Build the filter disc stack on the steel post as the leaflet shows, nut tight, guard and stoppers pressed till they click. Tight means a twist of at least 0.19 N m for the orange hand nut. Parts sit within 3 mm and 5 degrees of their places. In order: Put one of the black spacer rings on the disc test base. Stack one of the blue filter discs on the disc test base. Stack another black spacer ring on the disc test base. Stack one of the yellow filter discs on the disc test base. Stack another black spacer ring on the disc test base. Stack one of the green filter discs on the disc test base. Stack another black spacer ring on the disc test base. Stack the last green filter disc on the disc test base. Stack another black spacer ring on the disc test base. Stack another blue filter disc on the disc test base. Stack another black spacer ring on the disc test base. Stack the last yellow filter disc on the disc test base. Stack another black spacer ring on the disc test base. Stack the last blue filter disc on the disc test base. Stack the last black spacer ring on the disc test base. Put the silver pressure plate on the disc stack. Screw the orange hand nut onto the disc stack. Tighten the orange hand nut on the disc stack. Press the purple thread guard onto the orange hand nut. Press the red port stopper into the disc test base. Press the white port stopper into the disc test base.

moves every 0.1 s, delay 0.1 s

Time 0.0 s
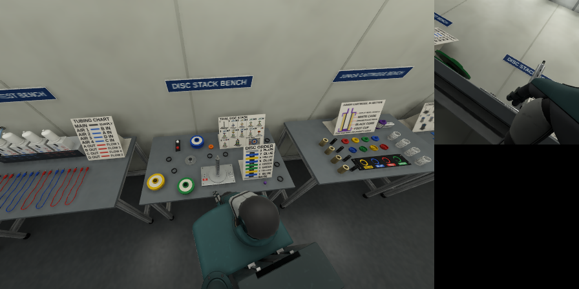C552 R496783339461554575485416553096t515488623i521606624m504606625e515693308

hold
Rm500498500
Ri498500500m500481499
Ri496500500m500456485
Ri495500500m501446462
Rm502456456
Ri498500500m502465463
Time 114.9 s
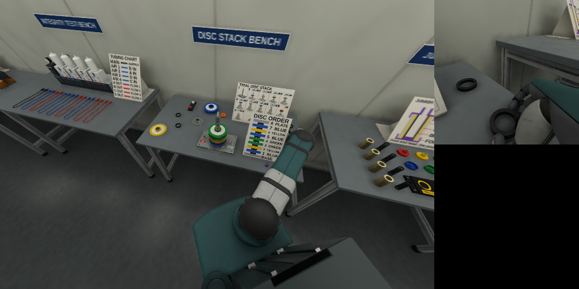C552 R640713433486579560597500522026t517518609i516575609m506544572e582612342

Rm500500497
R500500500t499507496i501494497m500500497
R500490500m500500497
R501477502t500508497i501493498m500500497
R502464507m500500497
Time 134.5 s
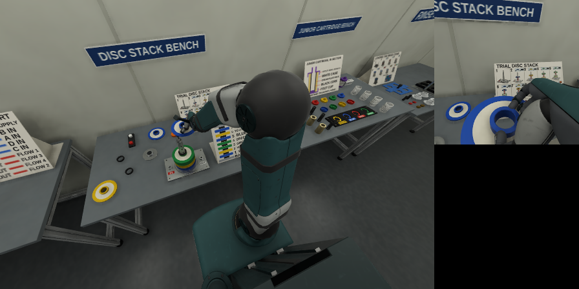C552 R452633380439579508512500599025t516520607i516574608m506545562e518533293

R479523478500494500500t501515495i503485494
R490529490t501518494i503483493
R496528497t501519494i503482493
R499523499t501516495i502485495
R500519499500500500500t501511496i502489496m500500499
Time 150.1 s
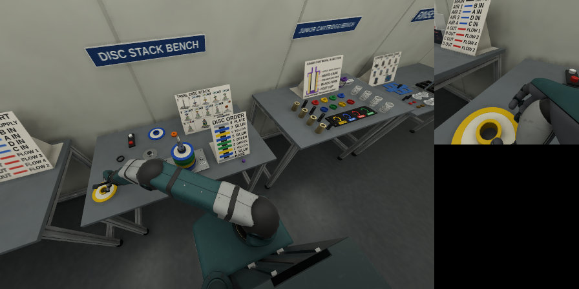C552 R339699332447579468448500585035t515512611i515581612m506544574e450605303

R500501500
R499502499
R492511495500499500500
R485521491500498500500
R484525490500498500500
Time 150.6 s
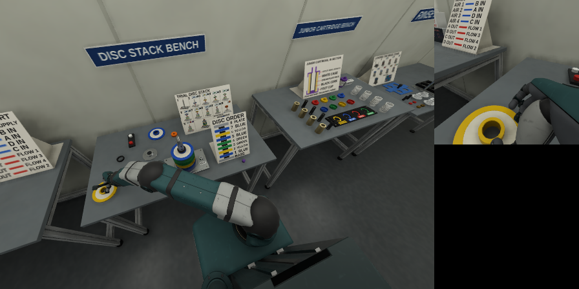C552 R336704330448579467447500585035t515512611i515581612m506544574e449613302

R488523493t500502498i500499499
R494515496500499501500t500504500i500497500m500500499
R498507499t501504496i501497496m499500500
R500503500t500505500i501495499m500500499
R501504500t501512498i502489497m500500497
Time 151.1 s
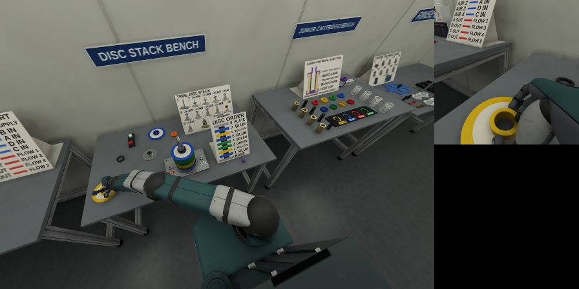C552 R332710328448579466445500584029t516516609i516577609m506543573e448624301

Rt501516496i502485494m500500497
Rt501513496i502489495m500500497
Rt500515494i502487494m500500497
Rt500518492i503484492m500500497
R501500500t500519492m500500497
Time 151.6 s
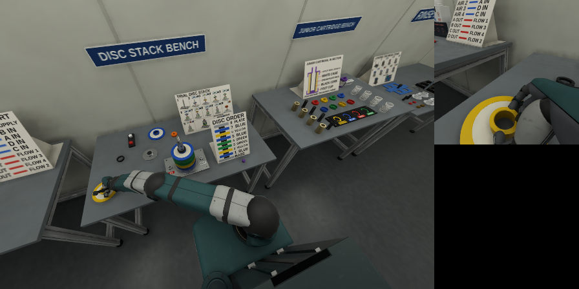C552 R332711328448579466445500584024t517519608i516574608m506544568e448624301

R502491501t500520492i503482492m500500497
R505479502t501519493i503483494m500500497
R516470507500502500500t500515495i502486495m500500497
R529469511500503500500t500511496i502490497m500500497
R536470514500504500500t499509496i501491497m500501498
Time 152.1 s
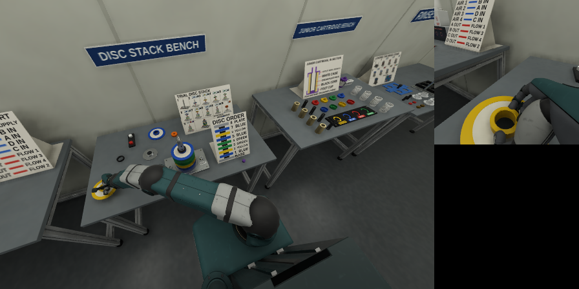C552 R339701331447579468447500585024t517519608i516574608m506544563e449606303

R537471514500504499500t500511496i502489496
R532475512500503499500t500513496i502487496
R525480510500503499500t500515495i502485495
R514489505t500517494i503483494
R505496502t500519493i503482492
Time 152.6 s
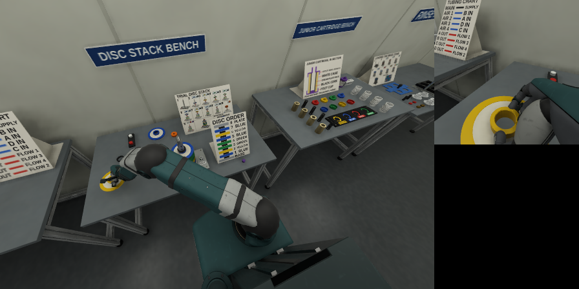C552 R353689337446579470452500588025t517519607i516574608m506545562e455587305

R501500500t500517494i503484494
Rt500513496i502488496
R503498501t499508497i501492498
R514488505500502500500
R527477510500503500500
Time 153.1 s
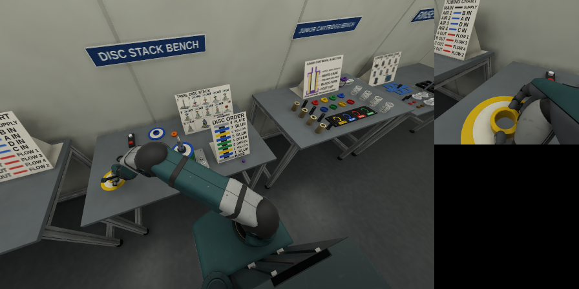C552 R356688337446579471453500588025t516519607i516574608m506545562e457584305

R537468514500504500500t500510497i502490497
R542466515500505500500t500512496i502488496
R543465516500506500500t500514496i502486495
R543465516500506500500t501516495i503485494
R543465516500506499500t501518494i503483493
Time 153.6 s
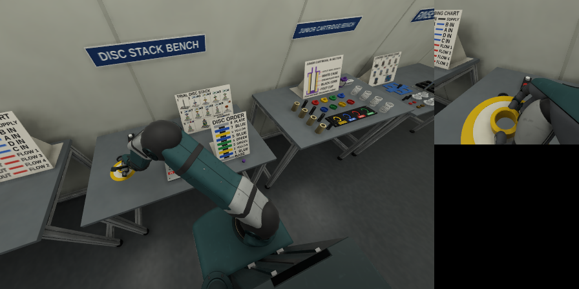C552 R377671346443578476461500592025t516519607i517574608m506545562e470564306

R544465516500506499500t501520493i503481492
R544464516500506499500
R543465517500507500500
R543465517500507500500
R544465517500507499500
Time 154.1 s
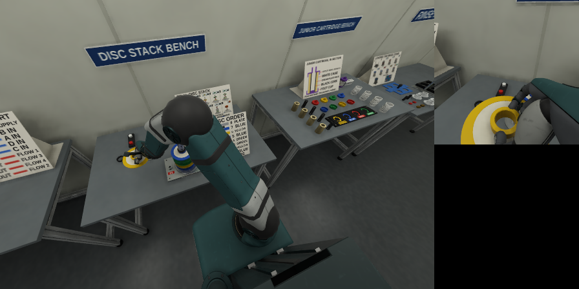C552 R397654353440578483471500596025t516519607i516574607m506545562e485550304

R544465517500508499500
R545466518500508499500t501519493i503482493
R546469520500509499500
R547472521500510500500
R550479522500511500500
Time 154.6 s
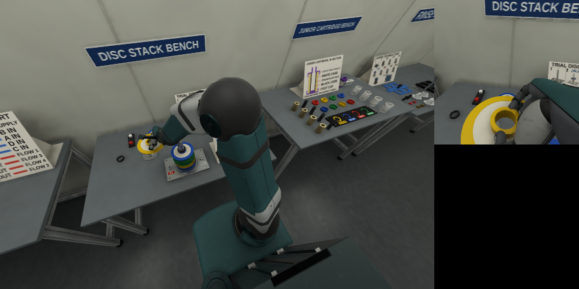C552 R420637363439579491486500599025t516519607i516574607m506545562e504538297

R553488521500511499500
R553498521500511499500
R549508520500511499500
R534521515500508500500
R517531508
